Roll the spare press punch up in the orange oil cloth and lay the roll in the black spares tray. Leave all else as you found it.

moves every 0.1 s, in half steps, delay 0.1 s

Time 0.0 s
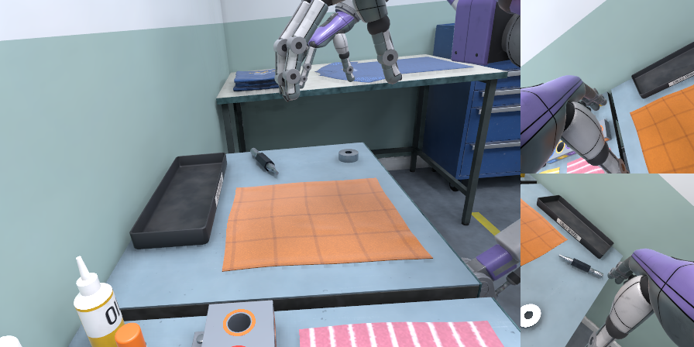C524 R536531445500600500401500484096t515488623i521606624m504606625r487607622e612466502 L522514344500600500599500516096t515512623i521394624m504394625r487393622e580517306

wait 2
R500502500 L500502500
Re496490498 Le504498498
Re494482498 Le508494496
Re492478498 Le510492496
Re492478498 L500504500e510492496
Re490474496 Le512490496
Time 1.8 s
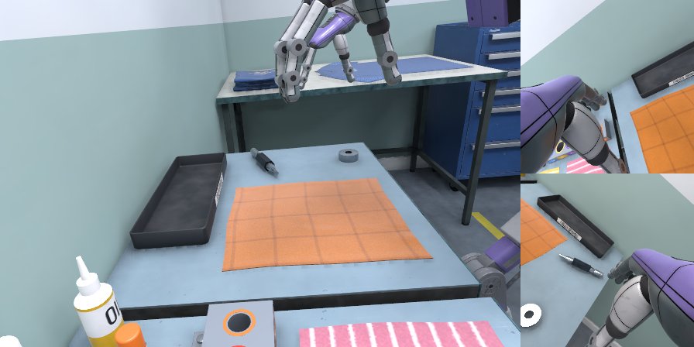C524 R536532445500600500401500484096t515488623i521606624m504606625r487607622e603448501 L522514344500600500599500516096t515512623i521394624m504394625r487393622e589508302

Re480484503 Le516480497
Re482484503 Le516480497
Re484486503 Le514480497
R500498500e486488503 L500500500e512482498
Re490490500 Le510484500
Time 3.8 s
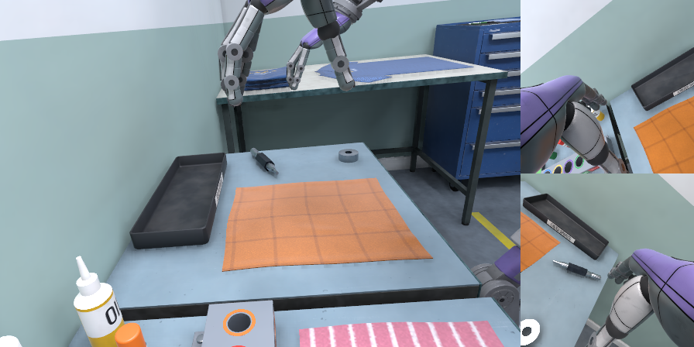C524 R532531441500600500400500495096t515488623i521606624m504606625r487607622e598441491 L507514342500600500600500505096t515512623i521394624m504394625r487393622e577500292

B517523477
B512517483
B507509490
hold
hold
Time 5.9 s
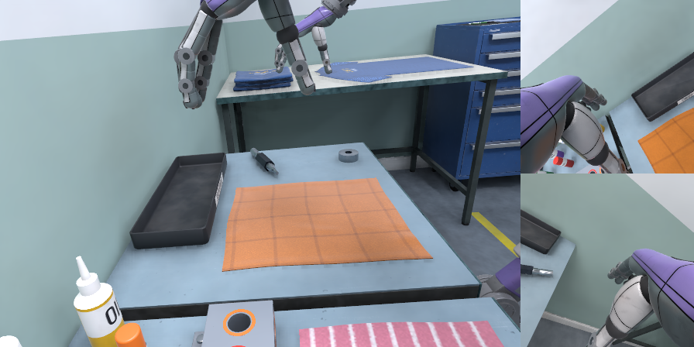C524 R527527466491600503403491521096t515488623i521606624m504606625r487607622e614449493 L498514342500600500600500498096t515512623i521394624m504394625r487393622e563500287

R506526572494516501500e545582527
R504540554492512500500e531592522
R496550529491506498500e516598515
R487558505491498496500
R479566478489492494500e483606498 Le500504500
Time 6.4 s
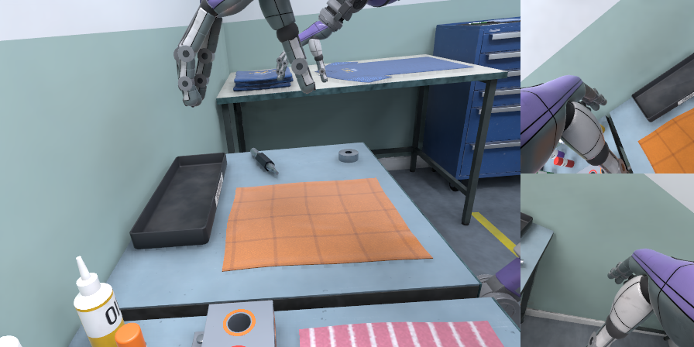C524 R527536480491600496405493532096t515488623i521606624m504606625r487607622e624471500 L498514342500600500600500498096t515512623i521394624m504394625r487393622e563500287

R468558456490486494500e467596489
R456552430493478495500e447590481
R450546415495474495500e437578473
R447536399497470497500e425566467
R446516393500466498500e422548462
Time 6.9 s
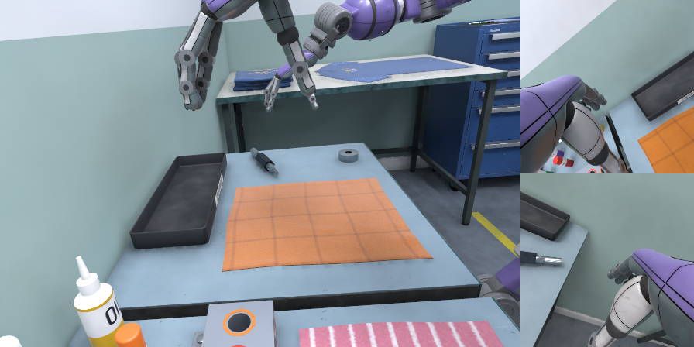C524 R517550464498599488401500514096t515488623i521606624m504606625r487607622e614496496 L498514342500600500600500498096t515512623i521394624m504394625r487393622e563500287

R450510392504466499500e422534460
R452498394506466501500e421520458
R458494401509466502500e427512459
R465488416509470504500e438502462
R472486426509474504500e446496467
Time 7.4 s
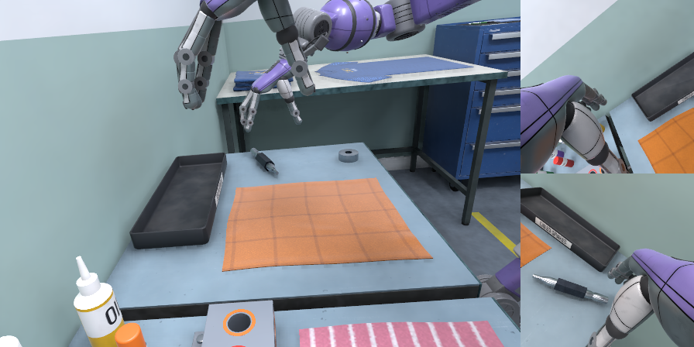C524 R504551437502600493401500483096t515488623i521606624m504606625r487607622e593505486 L498514342500600500600500498096t515512623i521394624m504394625r487393622e562500287

R479486441509478502500e457494471
R484488454507482503500e466494477
R490490472505490503500e479494486
R495496485502494502500
hold
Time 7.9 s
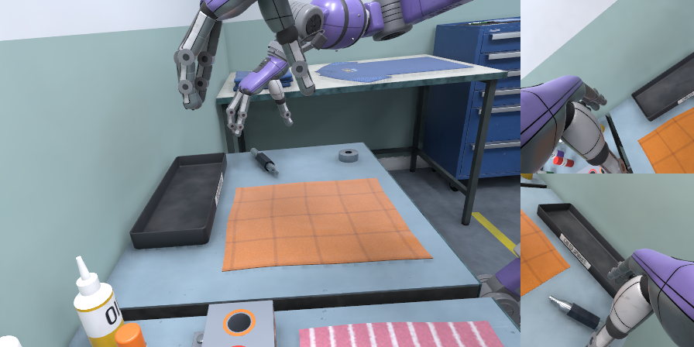C524 R499548425500600500405500467096t515488623i521606624m504606625r487607622e581503479 L498514342500600500600500498096t515512623i521394624m504394625r487393622e562500287

R500500500500500500500
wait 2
R500510500t500504501i500496501m500496500r500496500
R500518500t500510501i500490501m500490500r500490500
R500526498t500510501i500488501m500488500r500488500
R500528498t500512500i500488500m500488500r500488500
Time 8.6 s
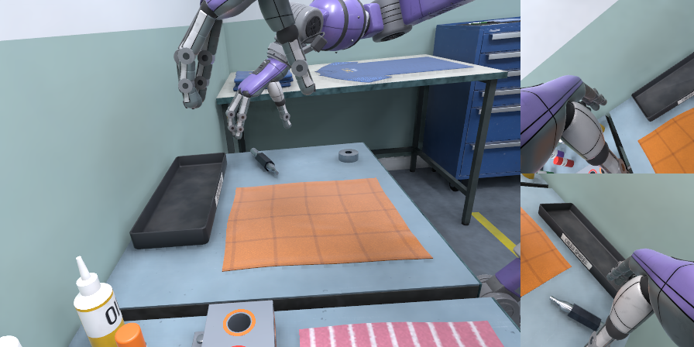C524 R499550425500600500405500467094t515493624i521600625m504602625r488602622e581504479 L498514342500600500600500498096t515512623i521394624m504394625r487393622e562500287

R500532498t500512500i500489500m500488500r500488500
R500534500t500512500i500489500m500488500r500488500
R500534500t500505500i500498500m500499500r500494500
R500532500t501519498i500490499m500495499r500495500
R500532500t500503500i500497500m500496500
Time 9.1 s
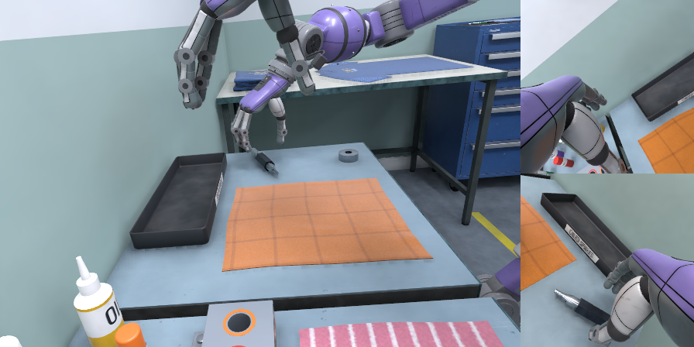C524 R499558424500600500405500467060t515510624i521583626m504584625r488583622e582507477 L498514342500600500600500498096t515512623i521394624m504394625r487393622e562500287

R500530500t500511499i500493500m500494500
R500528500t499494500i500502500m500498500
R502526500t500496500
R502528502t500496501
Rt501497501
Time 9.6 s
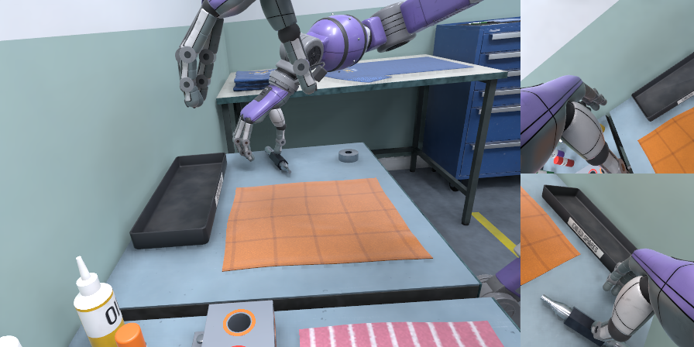C524 R499563424500600500406500467051t514515623i521580625m504580625r488581622e582510476 L499514342500600500600500498096t515512623i521394624m504394625r487393622e562500287

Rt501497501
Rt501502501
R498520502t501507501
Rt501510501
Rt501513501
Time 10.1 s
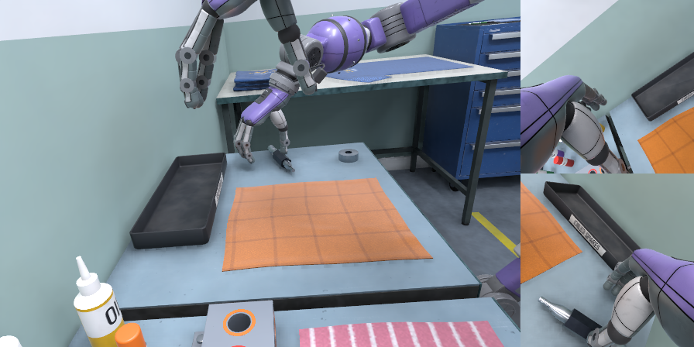C524 R499564424501600500405501467063t515503624i521581625m504580625r488581622e582510476 L499514342500600500600500498096t515512623i521394624m504394625r487393622e562500287

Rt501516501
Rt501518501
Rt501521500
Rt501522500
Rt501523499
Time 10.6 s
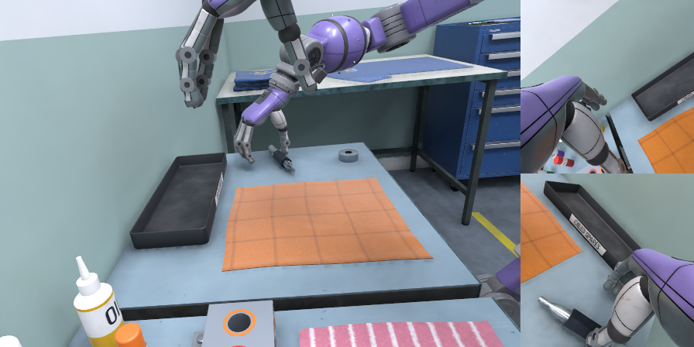C524 R499564424501600501405501467061t515505624i521581625m504580625r488581622e582510476 L499514342500600500600500498096t515512623i521394624m504394625r487393622e562500287

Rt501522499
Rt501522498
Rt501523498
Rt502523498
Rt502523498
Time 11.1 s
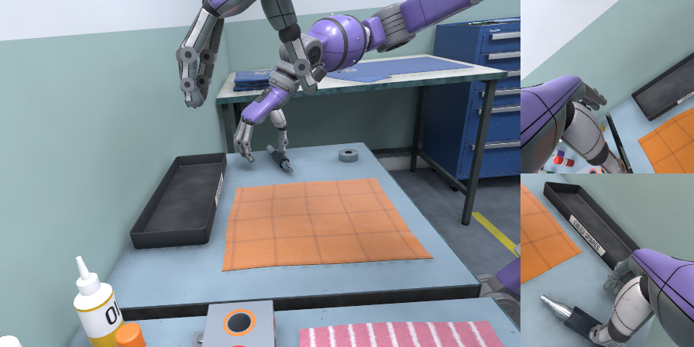C524 R499563424502600501405502468056t514510624i521581625m504580625r488581622e582510476 L499514342500600500600500498096t515512623i521394624m504394625r487393622e562500287

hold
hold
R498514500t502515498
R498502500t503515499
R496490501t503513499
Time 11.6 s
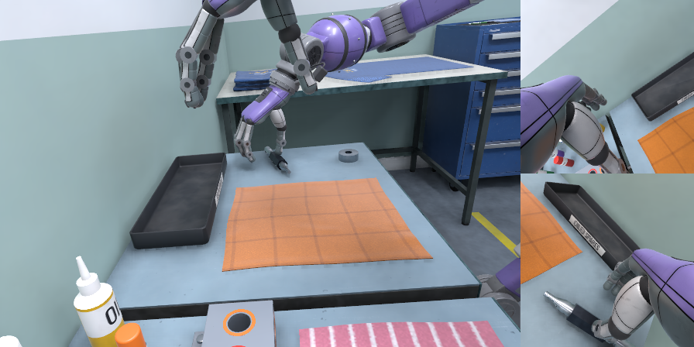C524 R500563424501600501405502468048t514518624i521581625m504580625r488581622e582510476 L499514342500600500600500498096t515512623i521394624m504394625r487393622e562500287

R496482501t503511499
R506482499498502502500t501503499
R520484500498506502500t499489501
R533494499500508500500t498485501
R535502501500508500500t498487501e518494517
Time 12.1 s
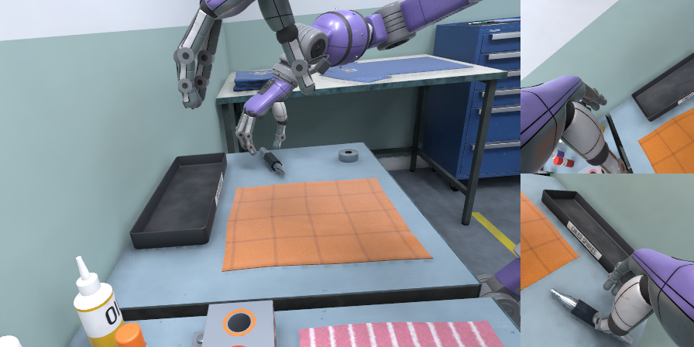C524 R503559424500600500404500471045t516520624i521581625m504580625r488581622e584509479 L498514342500600500600500498096t515512623i521394624m504394625r487393622e562500287

R524504499500506500500
Rt500497500
hold
R500500500
hold
R498502500
R494506499
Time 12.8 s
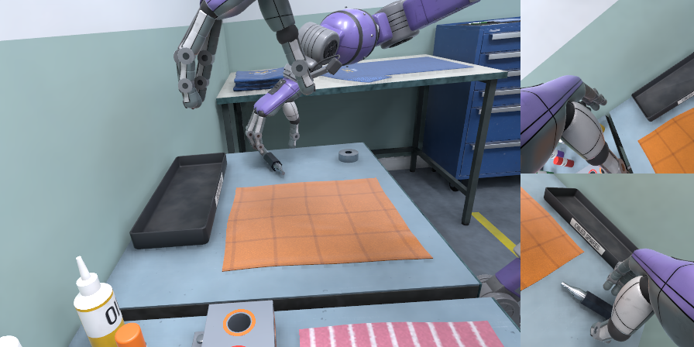C524 R506560424500600500404500473052t515514624i521581625m504580625r488581622e586508480 L498514342500600500600500498096t515512623i521394624m504394625r487393622e562500287

R491510498
R489512496
R489514498
R491516498
R494518499
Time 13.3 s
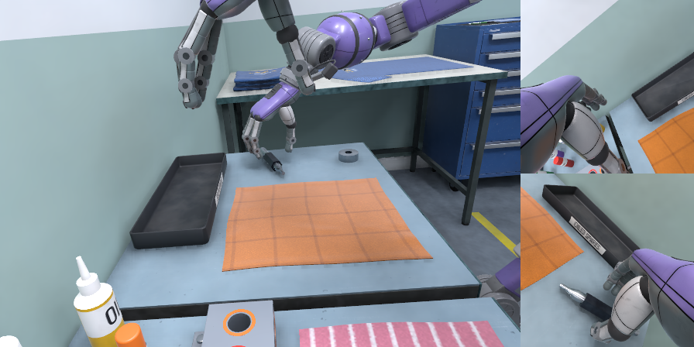C524 R503563423500600500404500473052t515514624i521581625m504580625r488581622e584510478 L498514342500600500600500498096t515512623i521394624m504394625r487393622e562500287

R496518501
R498516500
R498514500
R498510500
hold
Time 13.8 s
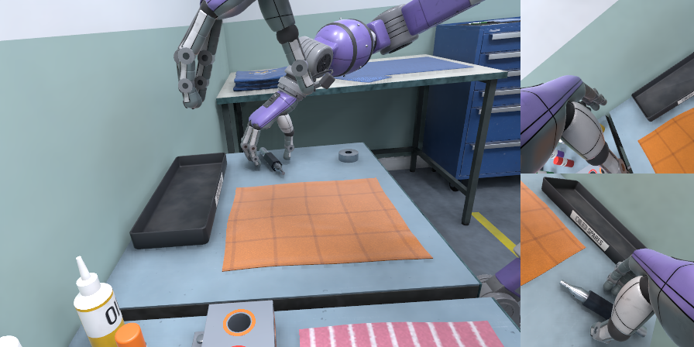C524 R503566423500600500404500473052t515514624i521581625m504580625r488581622e584511477 L498514342500600500600500498096t515512623i521394624m504394625r487393622e562500287

hold
Rt500501500i500499500
Rt500505500i500495500m500496500r500495500
hold
Rt500505500i500495500m500496500r500495500
Rt500504500i500495500m500496500r500495500
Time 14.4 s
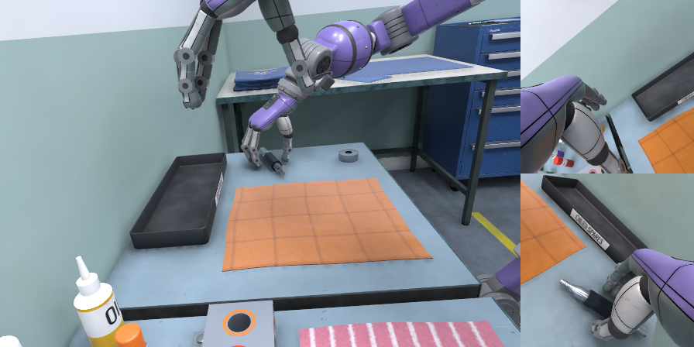C524 R503567423500600500404500473044t515518624i521576625m504577625r488577622e584511477 L498514342500600500600500498096t515512623i521394624m504394625r487393622e562500287

Rt500504500m500496500r500495500
Rt500503500i500496500m500496500r500495500
Rt500504500i500496500m500496500r500495500
Rt500504500i500496500m500496500r500495500
Rt500504500i500496500m500496500r500495500
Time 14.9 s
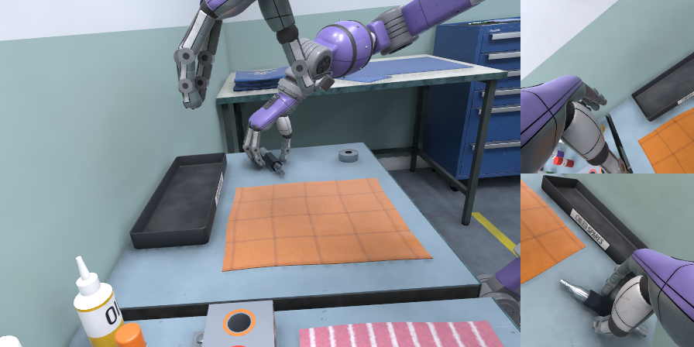C524 R503567423500600500404500473032t515523624i521570625m504571625r488569622e584511477 L498514342500600500600500498096t515512623i521394624m504394625r487393622e562500287

Rt500504500i500496500m500496500r500495500
Rt500504500i500496500m500496500r500495500
Rt500504500i500496500m500496500r500495500
Rt500499500i500495500m500496500r500499500
Ri500501500m500496500
Rt500508498i500497499m500500499r500498499
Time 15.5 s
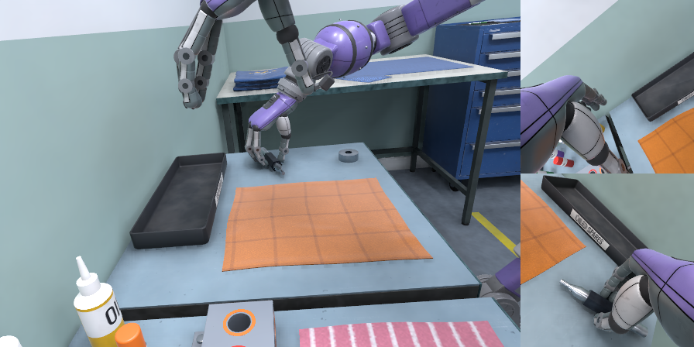C524 R502567423500600500404500473024t515526625i521564626m504564625r488563622e584511477 L498514342500600500600500498096t515512623i521394624m504394625r487393622e562500287

R502502500t501518496i500493498m500498499r500497499
Rt502524493i499488496m500496498r500496499
Rt502523493i499487496m500494498
Rt502523493i499486496m500493498
R500492500r501495498
R500478500
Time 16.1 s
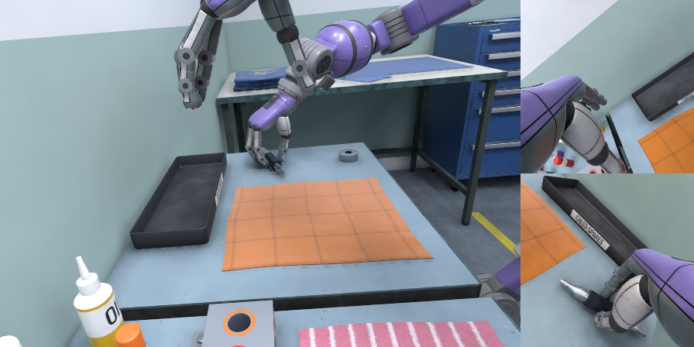C524 R503566423500600500404500473017t515531624i520562625m504563625r487561621e584511477 L498514342500600500600500498096t515512623i521394624m504394625r487393622e562500287

R503470493t502518494i500490496m500496498
R504468483500502500500t501507497i500495498m500499499r500501501
R508468472500506500500t500498501i501500501m500501501
R513466464500506500500t500499501m500500501
R517476457500506500500t499492504i501504502m500501502r499499500
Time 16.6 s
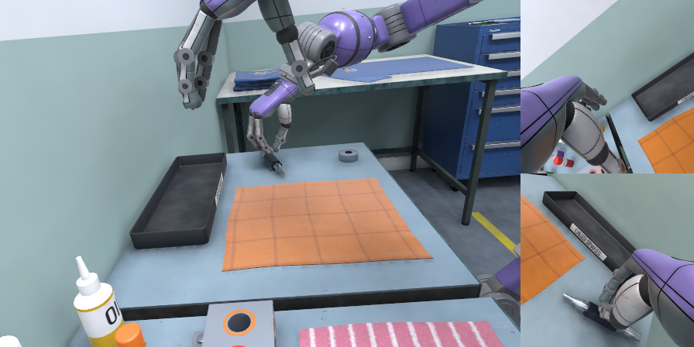C524 R505558418500600500403500476001t516542621i521555624m504560624r488560621e583510477 L498514342500600500600500498096t515512623i521394624m504394625r487393622e562500287

R522488450500508500500t499496503i500500501m500498501r500496500
R525500445500508500500t499498502i500498501m500497501
R526502443500508500500t500503500m500496500r500496500e482512473
R528502441500508500500t500504500i500496500m500495500r500495500
R526498441500508500500t500504500i500496500m500495500
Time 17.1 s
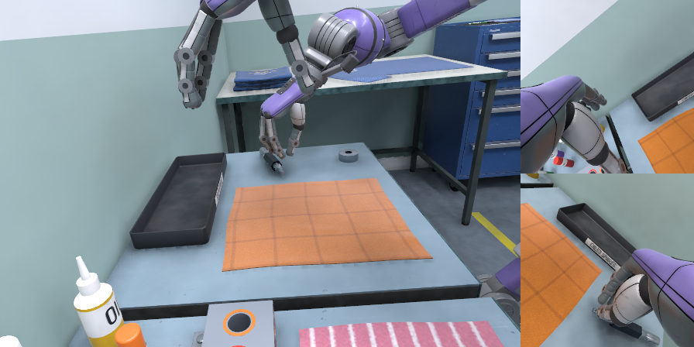C524 R510556405500600500402500483002t515539624i521554625m504556625r488555621e579512472 L498514342500600500600500498096t515512623i521394624m504394625r487393622e562500287

R528500441500508500500t500503500m500495500r500497500
R527498437500510500500t501506498i499495498m500498499r500498500
R527500439500510500500t502515494i499490496m500496498
R528500441500508500500t503523490i499486494m501495497
R526500443500508498500
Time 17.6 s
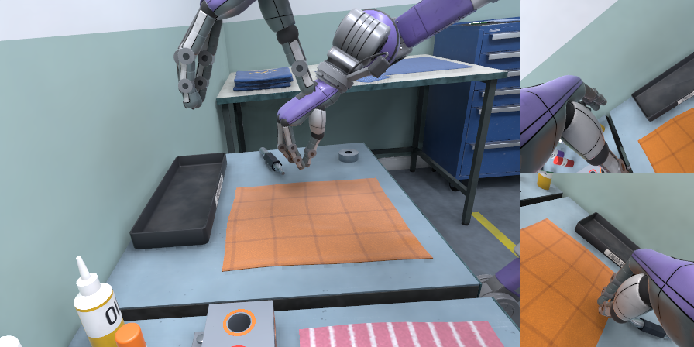C524 R517556389499600500400499491000t515544623i521551625m504551624r488551622e574518461 L498514342500600500600500498096t515512623i521394624m504394625r487393622e562500287

R525500445500508498500e479510453
R525500447502508500500t503518492
R524500450502506500500m500495498
R520504453500506500500
R518514459500506500500
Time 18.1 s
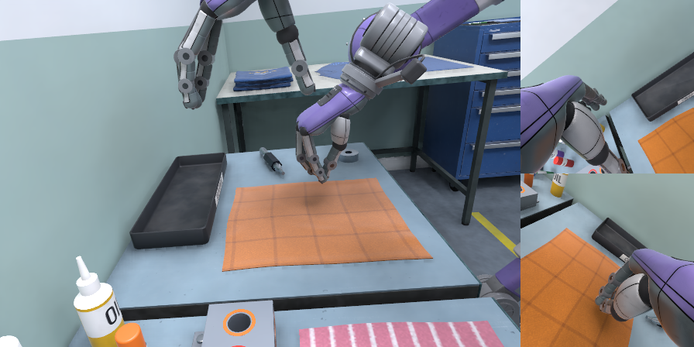C524 R523556375500600500400500498000t515547623i524550625m505551625r488551621e570521449 L498514342500600500600500498096t515512623i521394624m504394625r487393622e562500287

R517518464500506500500
R514518468
R509512477500502500500
R504506489
hold
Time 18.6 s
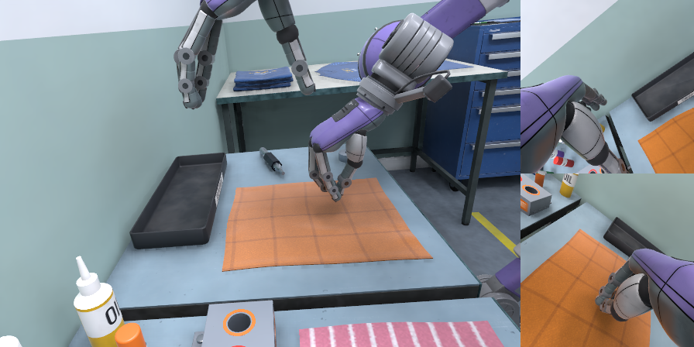C524 R527560367500600500400500502000t515547623i524550625m505551625r488551621e569525440 L498514342500600500600500498096t515512623i521394624m504394625r487393622e562500287

hold
R494498518500498500500t503516492i496489495m500496497r500501500
R485496536500496500500t501503498i497498499m499506500r499510501
R480494547500494500500t500480502i498517501m499517502r499522502e505482550
R477494552500492500500t501466502i500527501m500528502r500524500e506480554
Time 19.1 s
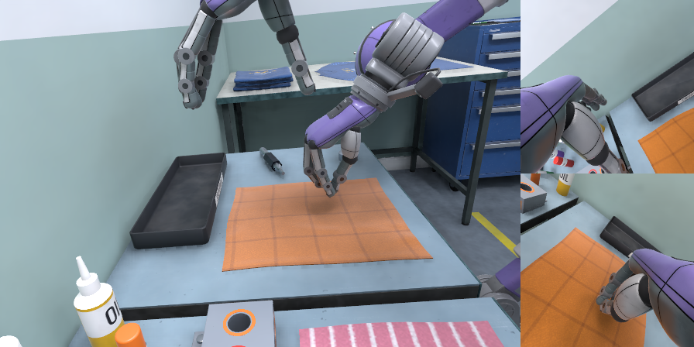C524 R525559372500600500400500500000t514545622i523552626m504554624r487556622e570525443 L498514342500600500600500498096t515512623i521394624m504394625r487393622e562500287

R476494557500492500500t501468502i500528500m500522501r501523499e511480557
R474492561500492500500i499518499m500516499
R471490566500490500500m500507499
R470494570500490500500
R469496572498490500500
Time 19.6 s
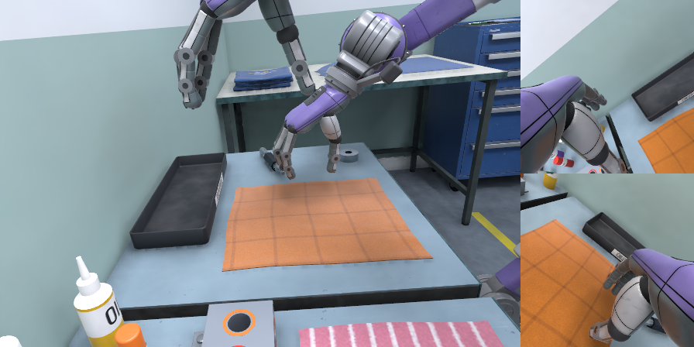C524 R517557390500600500400500491057t515511625i521583625m504583625r488584622e574518460 L498514342500600500600500498096t515512623i521394624m504394625r487393622e563500287

R469498572500490500500
R470500570500490500500e521472551
R470502570500490500500
R472506568500490500500
R471506566500490500500
